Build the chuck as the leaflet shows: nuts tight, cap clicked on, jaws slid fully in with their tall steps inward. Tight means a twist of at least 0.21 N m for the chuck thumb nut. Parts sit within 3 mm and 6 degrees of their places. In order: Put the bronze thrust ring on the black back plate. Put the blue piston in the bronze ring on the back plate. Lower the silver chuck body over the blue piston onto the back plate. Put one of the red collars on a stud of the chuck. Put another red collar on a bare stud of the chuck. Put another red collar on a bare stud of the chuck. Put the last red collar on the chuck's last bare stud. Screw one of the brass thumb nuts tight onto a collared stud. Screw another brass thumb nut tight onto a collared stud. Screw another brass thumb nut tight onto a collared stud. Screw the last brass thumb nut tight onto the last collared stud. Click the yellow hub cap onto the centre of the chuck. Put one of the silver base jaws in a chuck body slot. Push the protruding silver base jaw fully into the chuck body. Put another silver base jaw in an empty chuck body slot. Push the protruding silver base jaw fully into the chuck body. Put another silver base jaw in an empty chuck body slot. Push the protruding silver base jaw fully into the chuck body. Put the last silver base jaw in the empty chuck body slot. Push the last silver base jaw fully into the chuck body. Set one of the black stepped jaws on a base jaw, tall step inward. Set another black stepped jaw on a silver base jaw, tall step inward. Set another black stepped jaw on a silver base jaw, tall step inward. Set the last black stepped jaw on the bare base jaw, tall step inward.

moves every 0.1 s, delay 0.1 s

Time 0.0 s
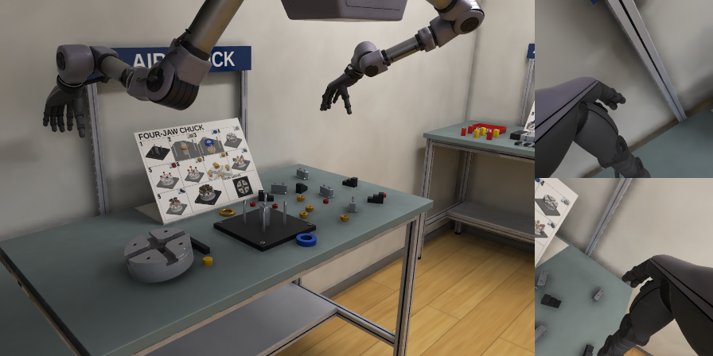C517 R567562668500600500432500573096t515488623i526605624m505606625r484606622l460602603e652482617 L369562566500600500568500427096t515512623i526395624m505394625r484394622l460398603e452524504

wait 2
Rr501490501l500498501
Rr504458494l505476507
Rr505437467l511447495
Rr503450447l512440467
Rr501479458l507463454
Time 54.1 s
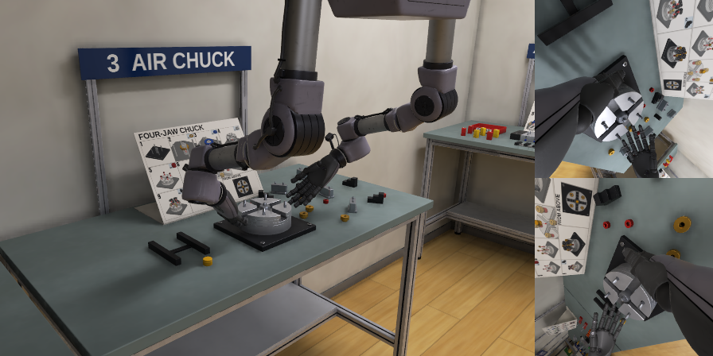C517 R526598587417487446472594520029t555604574i530643597m505653602r480645597l456622586e611538547 L485598548558486580519406471029t555396574i530357597m505346602r480356598l456381589e516538454

R513481511 L487482488
R508479508 L491479492
R504485504500500501500 L496485496
hold
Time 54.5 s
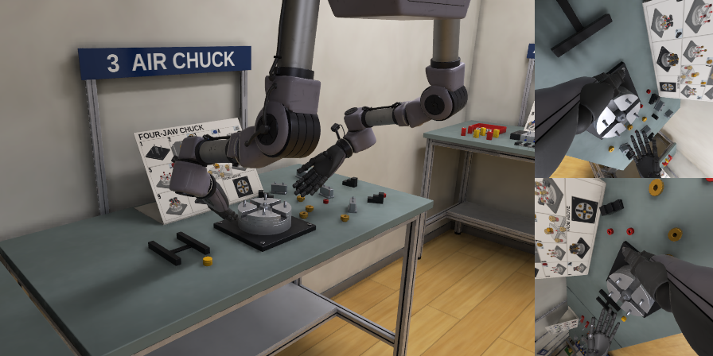C517 R531591591417487446472594521029t555604574i530643597m505653602r480645597l456622586e618536549 L480591544558487580519406471029t555396574i530357597m505346602r480356598l456380588e513537448

hold
hold
Rt504498501i500499502
Rt519481512i499491511m500494506r501491508l500499500
Rt521452530i498480519m500479516r505454523l505478515
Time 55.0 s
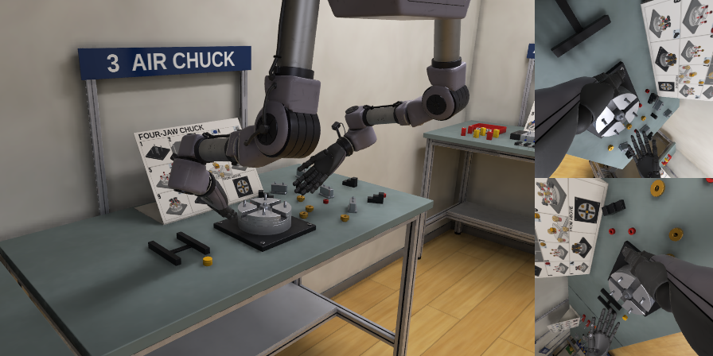C517 R531590591417487446472594521030t558603575i530643598m505653603r480644598l456621587e619536549 L480590543558486580518406471029t555396574i530357597m505346602r480356598l456380588e513537447

Rt499425544i497472521m500468520r508411505l513438512
Rt456411539i497474516m500462515r507412465l516422480
Rt446431520i498483508r504447450l511445459
Rt457463504i499493503m500487502l504480466
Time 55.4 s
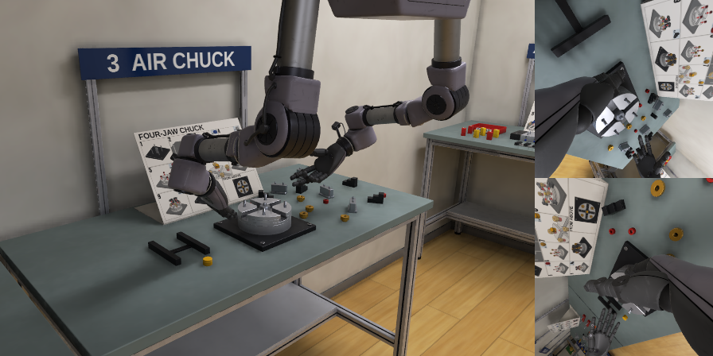C517 R531590591417487446472594521072t561530620i527613621m505620623r488555603l470557597e619536549 L480590543558486580518406471029t555396574i530357597m505346602r480356598l456380588e513537447

Rt480482497
Rt490492497r500500494l500499494
R500497500t495502500i499492501m500496500l500500496 L499492500500501501500
R499491500t497509501i499489501m500493500 L497478500
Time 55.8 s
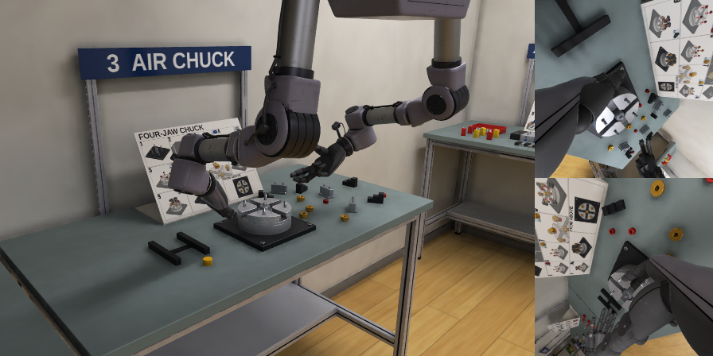C517 R531590591417487446472594520096t516489623i526605624m505607625r489540567l473537561e619536549 L480590544558486580518406471029t555396574i530357597m505346602r480356598l456380588e513537446

R499486499t499512501i499489500m500490500 L488464499499503505500
R499485499t500512500i499491500m500489500 L474456496498506510500
R499489499t500510500i499491500m500489500 L461451493497509515500
R498494499t500510500i499490500m500489500 L454450490496511518500
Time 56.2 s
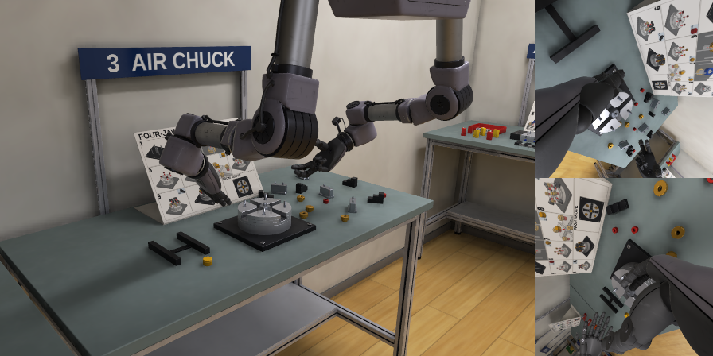C517 R531585591417487446472594521074t515504625i524591625m505594625r489540566l473538560e622536547 L473575542564494577526408472029t555396574i530357597m505346602r480356598l456380588e506535440

Rt500510500i499490500m500490500 L454449489496511520500
Rt500511500i499489500m500490500 L455447489495511521500
Rt500509500i500495500m500489500 L460446489494511521500
Rt500502500i500495500m500495500 L463442489493511522500
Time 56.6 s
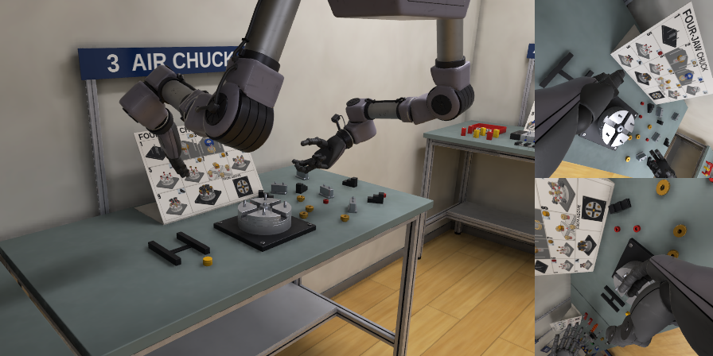C517 R530584591417487446472594520048t515516625i523577625m505581625r489540566l473538560e622536547 L455555537573520566548416473029t555396574i530357597m505346602r480356598l456380588e485527435

Rt500502500i500497500m500495500 L466440488492510523500
Rt500502500m500498500l500500499 L469439487491510524500
Rt501513498i500494499m500494499r500500498l500500498 L475438486490509523500
Rt500501500i500499500m500498500r500499500l500500499 L478436486490509524500
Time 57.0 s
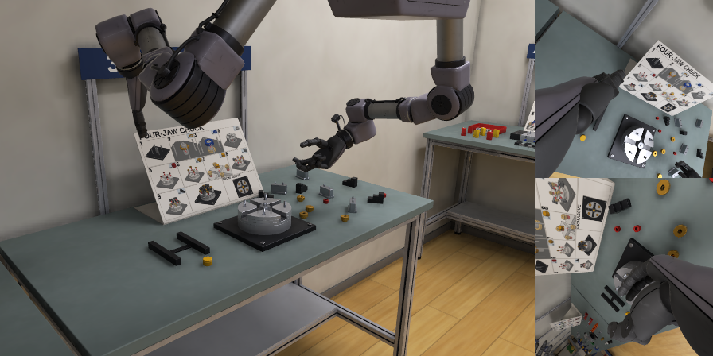C517 R530584591417487446472594520039t515520625i523574625m505575625r489540566l473538559e622536547 L441531531569552551569433475029t555396574i530357597m505346602r480356598l456380588e467514433

Rt500498500r500500501l500500501 L482437485489508525500
Rr500500501l500500501 L487442485490506523500
Rm500501500 L492450487491505520500
L495462489493504515500
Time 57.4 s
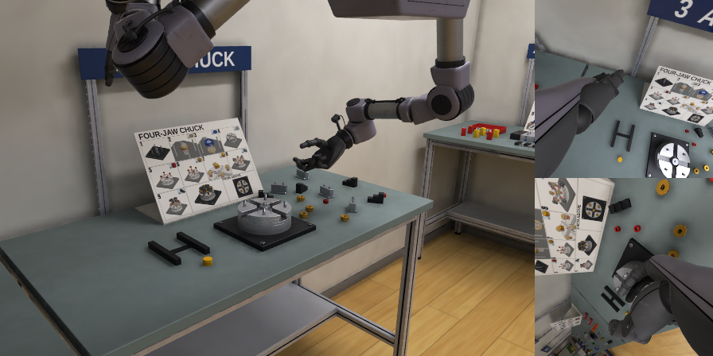C517 R530584591417487446472594521037t515521624i523573625m505573625r489540566l473538559e622536547 L434510525553576537585453476029t555396574i530357597m505346602r480356598l456379588e458506436

L498477494495502509500l500500499
R501500500 L499491497
L500498500499501501500l500500499
Ll499497496
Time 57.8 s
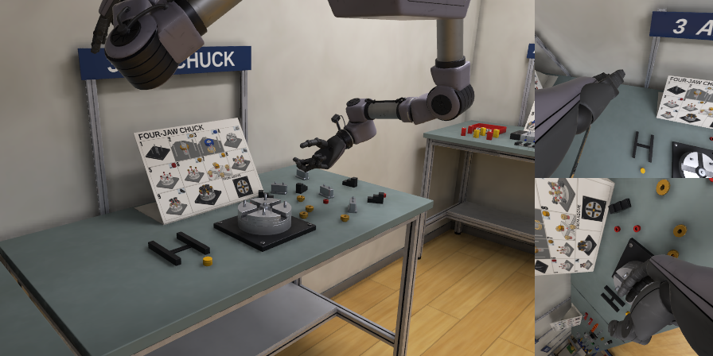C517 R530584591417487446472594521038t515520624i523573625m505573625r489540566l473538559e622536547 L432499521541586529591465477029t555396574i530357597m505346602r480356598l456381589e454505442

hold
B500500502
B499500508
B497499517
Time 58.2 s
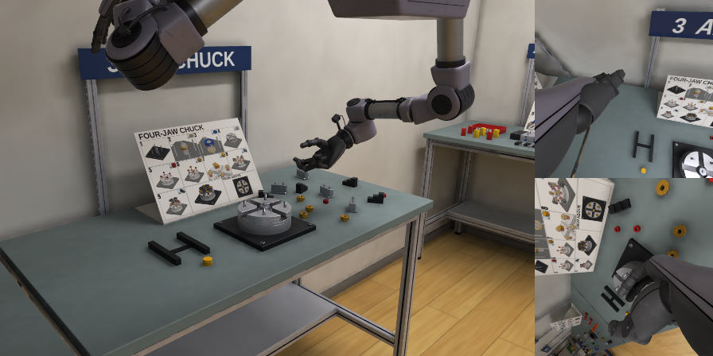C517 R530584591417487446472594520038t515520624i523573625m505573625r489540566l473538559e622536547 L432499521541587529591465476029t555396574i530357597m505346602r480356598l456380589e454505443

B495498527
B493497537
B491497547
B490497554
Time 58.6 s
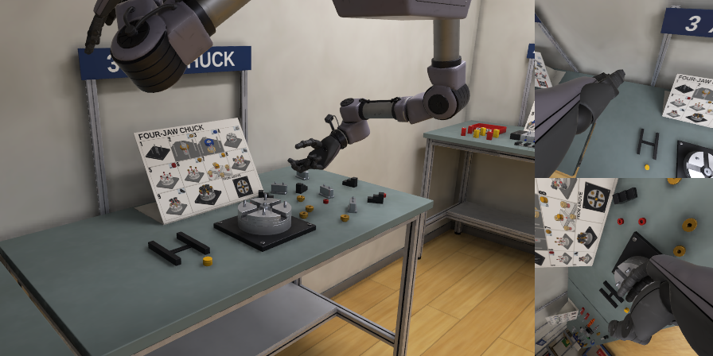C517 R525584587421487440470594518038t515520624i523573625m505573625r489540566l473538559e620536550 L432499511539587532592465483029t555396574i530357597m505346602r480356598l456380588e460505434

B489496561
B488496568
B487495573
B486495579
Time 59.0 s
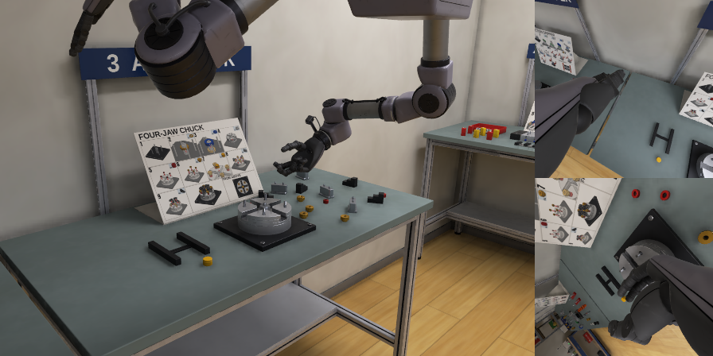C517 R514584576432487428467594513038t515520624i523573625m505573625r489540566l473538559e613536556 L435499485533586538594465498029t555396574i530357597m505346602r480356598l456380588e475505414

B485494582
B485494585
B485494586
B485494587
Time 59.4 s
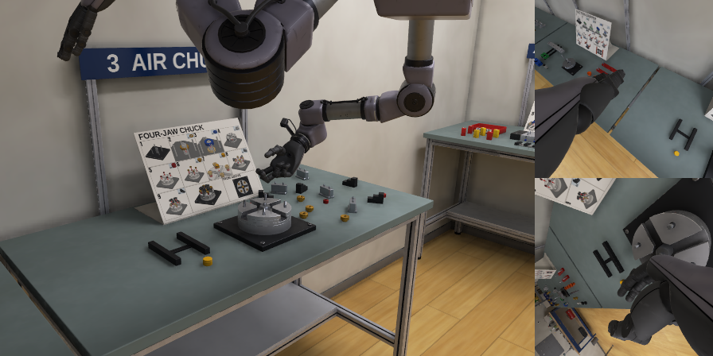C517 R501584558451486414465594505038t515520624i523573625m505573625r489540566l473538559e603536562 L446499452523586544591465520029t555396574i530357597m505346602r480356598l456380588e501505392

B485494587
B485495583
B485495581
B486495575
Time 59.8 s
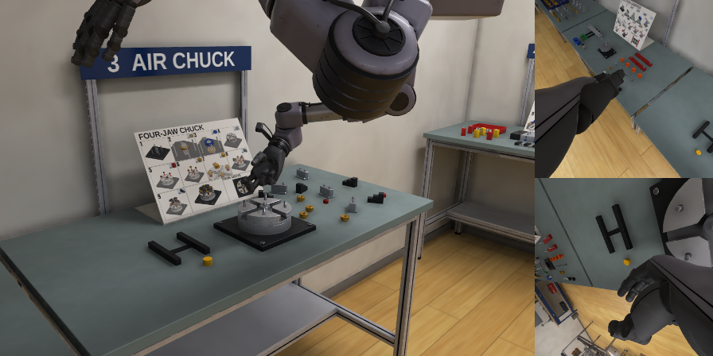C517 R493584537474486405465594496038t515520624i523573625m505573625r489540566l473538559e590536565 L466499420512586549584465542029t555396574i530357597m505346602r480356598l456380588e534505375

B487495571
B489495566
B490496558
B491497551
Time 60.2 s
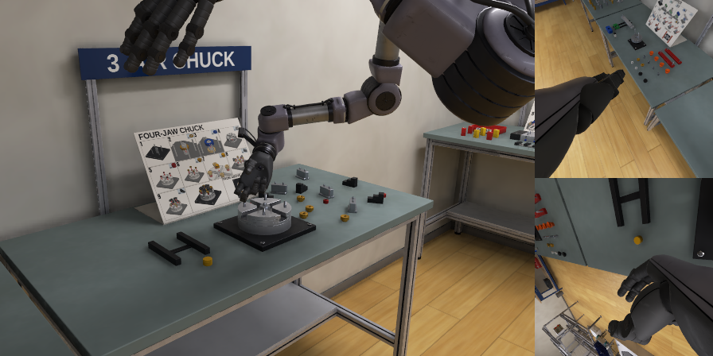C517 R491584518494486401467594489038t515520624i523573625m505573625r489540566l473538559e580536566 L488499398501586550573465558029t555396574i530357597m505346602r480356598l456380588e564505368

B492498542
B494498533
B496498524
B498499514
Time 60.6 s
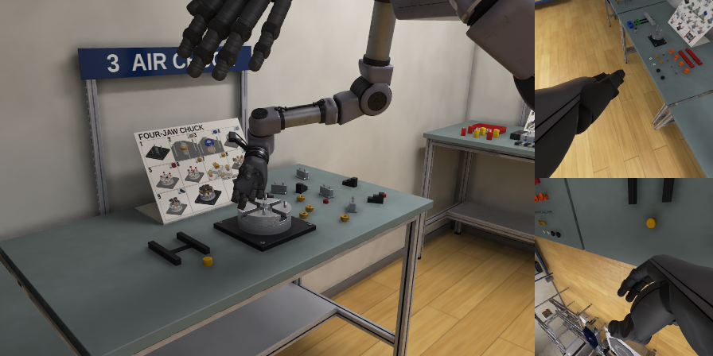C517 R491584506506487401468594485038t515520624i523573625m505573625r489540566l473538559e574536565 L503499387495586550565465567029t555396574i530357597m505346602r480356598l456380588e583505367

hold
hold
hold
hold
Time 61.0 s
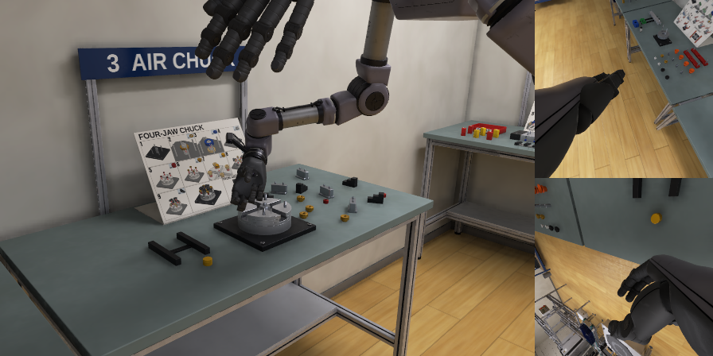C517 R491584504509487401469594485038t515520624i523573625m505573625r489540566l473538559e572536565 L506499385494587550564465569029t555396574i530357597m505346602r480356598l456380588e586505367

hold
R502502510505500500500
R504504522510501500500
R507506537516501500500 Ll500500499
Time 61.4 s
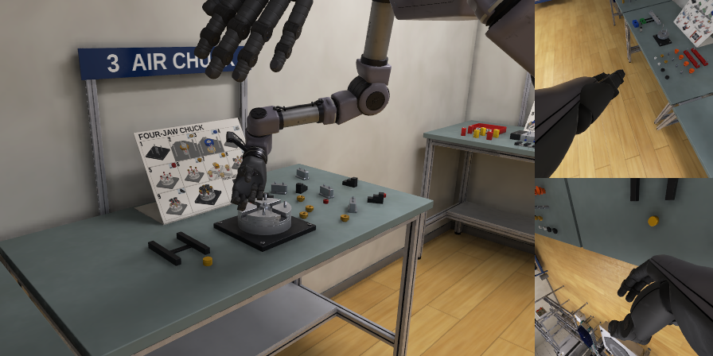C517 R491584506509491401468594489038t515520624i523573625m505573625r489540566l473538559e573536565 L506499385494587550564465569029t555396574i530357597m505346602r480356598l456379587e586505367

R509508546520502500500
R510510553523502500500 Ll500500499
R511511556525502499500 Ll499497496
R511511557526502499500
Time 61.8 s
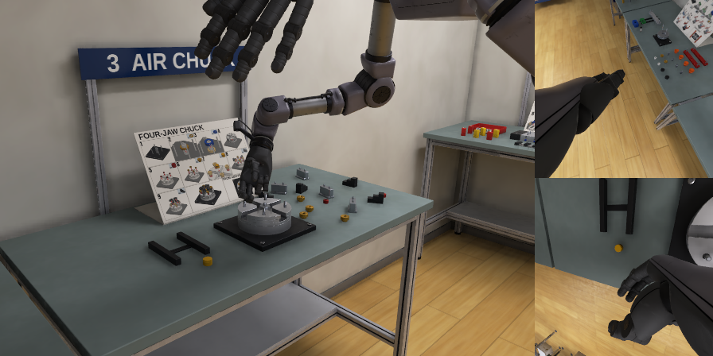C517 R495589526506520402469593517038t515520624i523573625m505573625r489540566l473538559e579532576 L506499385494587550564465569029t555396574i530357597m505346602r480356598l457382590e586505367

R511511557527503500500
R512512557527503500500
R512512556526502500500
R511512555526502499500
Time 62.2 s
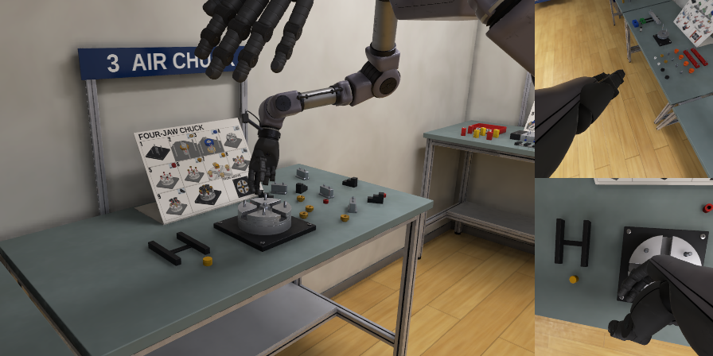C517 R500596553503559419470578555038t515520624i523573625m505573625r489540566l473538559e586525588 L506499385494586550564465569029t555396574i530357597m505346602r480356598l456380588e586505367

R511513556527502499500
R512514556527503500500
R512514555527503500500
R512514556528503499500
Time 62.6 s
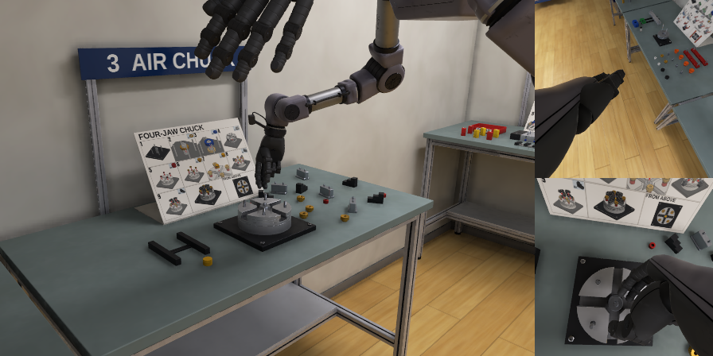C517 R504602578501584446473552581038t515520624i523573625m505573625r489540566l473538559e590523590 L506499385494587550564465569029t555396574i530357597m505346602r480356598l456380588e586505367

R511514554527502499500
R512516554527502500500
R512518552526502500500
R510523546523502500500
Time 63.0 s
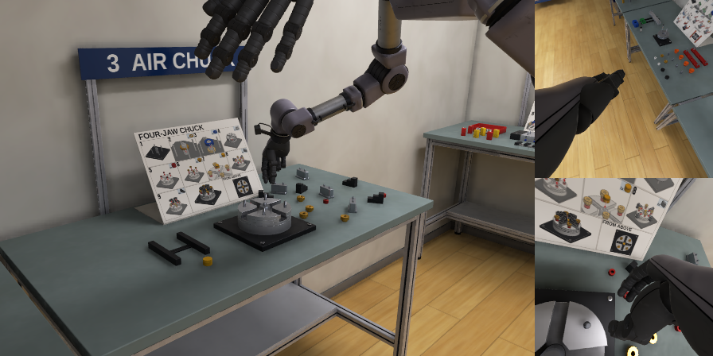C517 R508607598500597476475523594038t515520624i523573625m505573625r489540566l473538559e591524589 L506499385494587550564465569029t555396574i530357597m505346602r480356598l456380588e586505367

R508528539520502500500
R506530523513502500500
R503528511
R501518503502500500500
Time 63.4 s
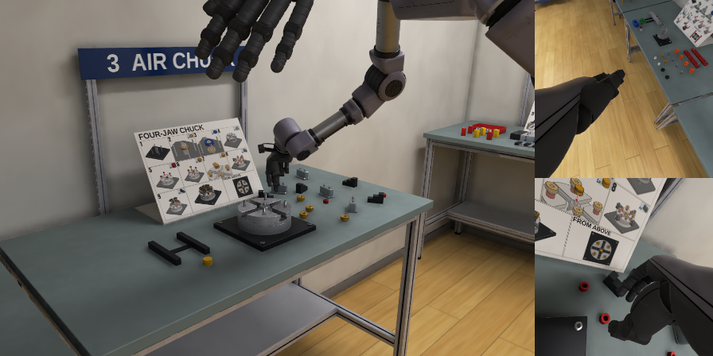C517 R510618613500600499477501597038t515520624i523573625m505573625r489540566l473538559e588528582 L506499385494587550564465569029t555396574i530357597m505346602r480356598l456380588e586505367

hold
hold
hold
R502514500501501500500t500502500i500498500m500498500
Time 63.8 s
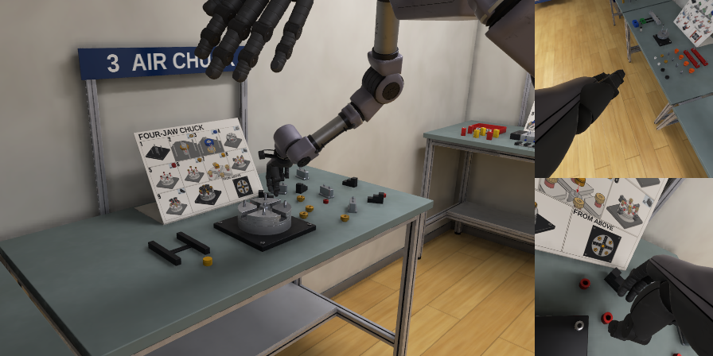C517 R510621613500600500477500597038t515520624i523573625m505573625r489540566l473538559e585530580 L506499385494587550564465569029t555396574i530357597m505346602r480356598l456380588e586505367

R503527500t500505500i500495500m500495500
R502533499t500505500
R501527500t500505500i500495500m500495500
R500517500t500504500i500495500m500495500
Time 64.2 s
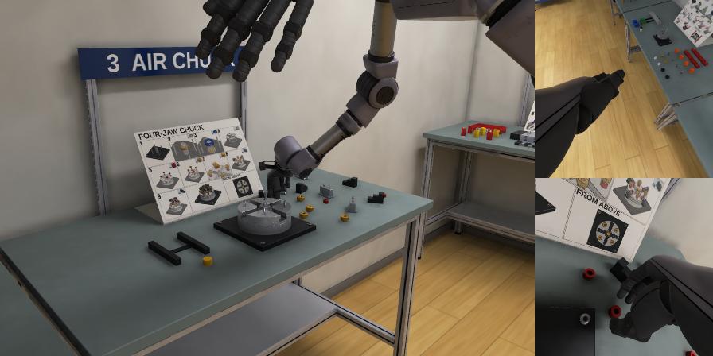C517 R511631613500600500478500597029t515525624i522568625m505569625r489540566l473538559e581532575 L506499385494587550564465569029t555396574i530357597m505346602r480356598l456380588e586505367

Rt500504500i500495500m500495500
Rt501504500i500495500m500495500
Rt501505500i500495500m500495500
R501501501t501505500i500495500m500495500
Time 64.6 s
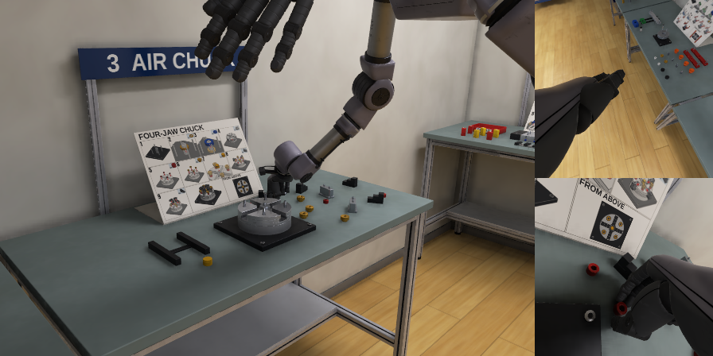C517 R511634613500600500477500597020t514527625i522562625m505563625r489540566l473538559e577533573 L506499385494587550564465569029t555396574i530357597m505346602r480356598l456380588e586505368

Rt501506500i499495500m500495500
Rt501507500i499495500m500495500
Rt501503500i499494500m500495500
Rt501506498i500498499m500499499
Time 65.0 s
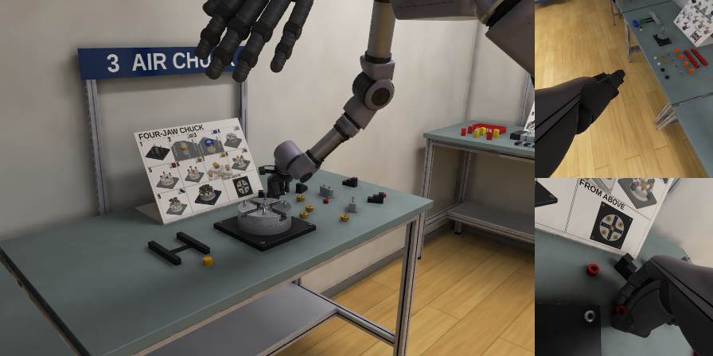C517 R511633613500600500477500597014t514528626i521557626m505557626r489540566l473538559e578533573 L506499385494587550564465569029t555396574i530357597m505346602r480356598l456380588e586505367

Rt502512497i500497498m500497498r500500499l500500499
R501500499t502518495i500496497m500496497r500500497l500500497
R500491497i500494497m500495497
R498481492i499493498m500494497r500500497l500500497 Ll500500499
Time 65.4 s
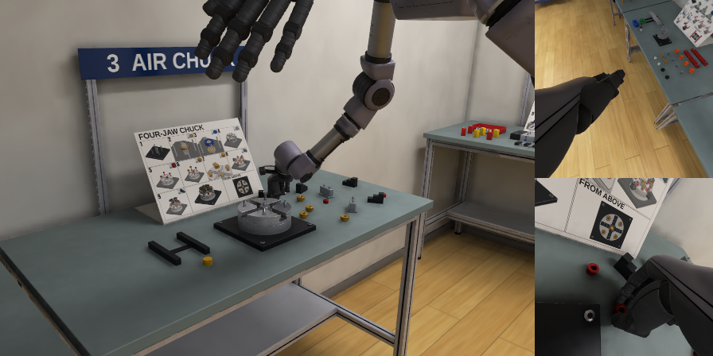C517 R511633613500600500478500597011t515531625i521557625m505558625r489540564l473538558e578533573 L506499385494587550564465569029t555396574i530357597m505346602r480356598l456379587e586505367

R494472483t501513496i499492498m500493497r500500497l500500498
R492469473l500500498 Ll500500499
R489468465r500500497l500500498 Ll499497496
R488468461
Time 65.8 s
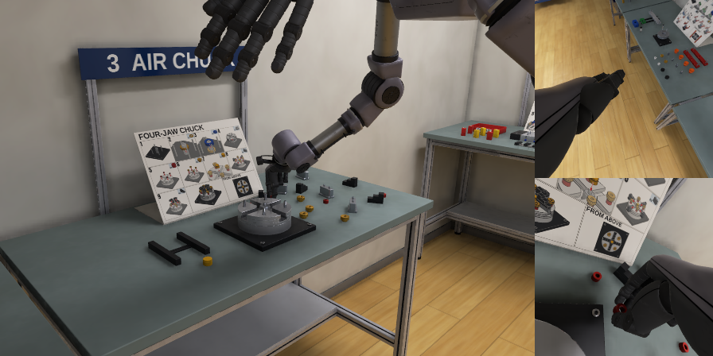C517 R508620603500600501478499597011t515531625i521557626m505557625r489540560l473538554e585533573 L506499385494587550564465569029t555396574i530357597m505346602r480356598l457381590e586505367

R487469459r500501497l500501498
R487474461
R489485469
R493494478t500514496r500501498l500501499
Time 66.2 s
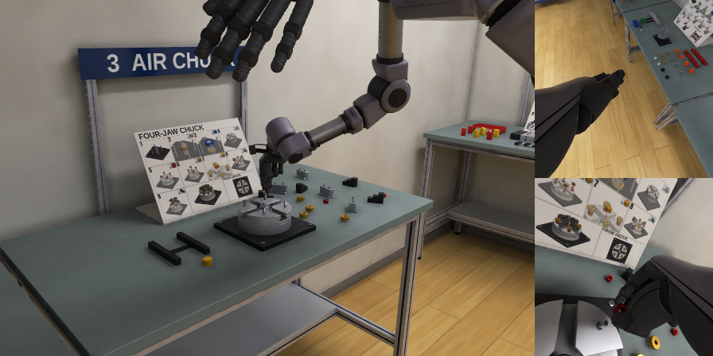C517 R504610589499600501478499597011t515531625i521557626m505557625r488541558l473538553e587534567 L506499385494587550564465569029t555396574i530357597m505346602r480356598l456380588e586505367

R497499488
hold
Rr500501500l500501499
hold
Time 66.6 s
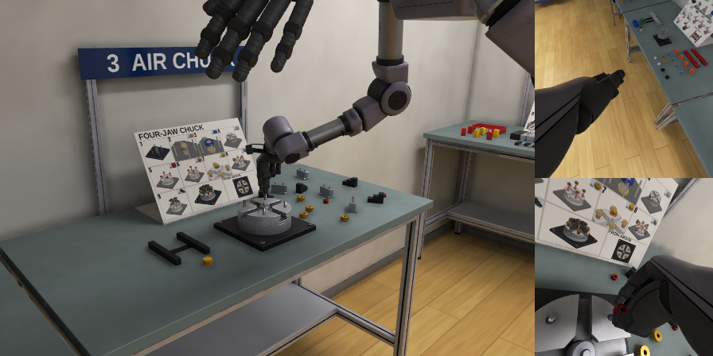C517 R502610585500600501478499597011t514531625i521557626m505558625r488542556l472540551e586536562 L506499385494587550564465569029t555396574i530357597m505346602r480356598l456380588e586505367

R500501500
R501504500
R501507499
R501509499
R501511499
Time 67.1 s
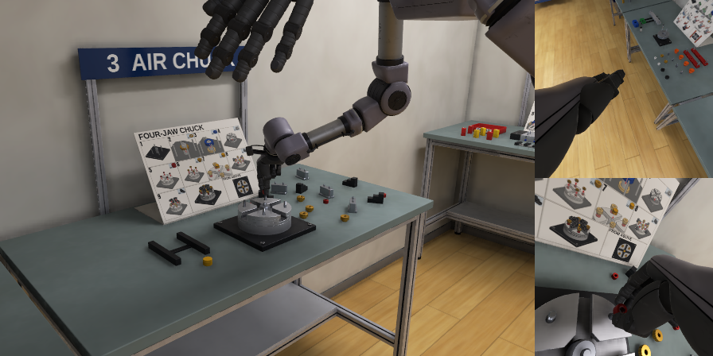C517 R503611585500600501478499597011t514531625i521557626m505558625r488543556l472540551e586536562 L506499385494587550564465569029t555396574i530357597m505346602r480356598l456380588e586505367

R501511500
R500509500
R500505501
hold
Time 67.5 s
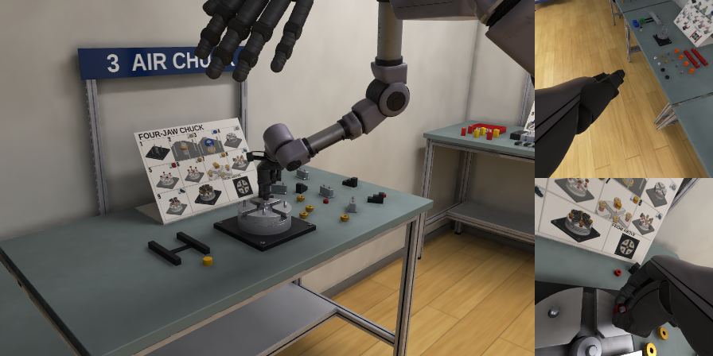C517 R503615585500600501478499597011t514531625i521557626m505557625r488543556l472540551e585536561 L506499385494587550564465569029t555396574i530357597m505346602r480356598l456380588e586505367

hold
Rt502510497i500494498m500495498
Rt501504499i500498499m500498499
Rt500499500i500501500m500501500
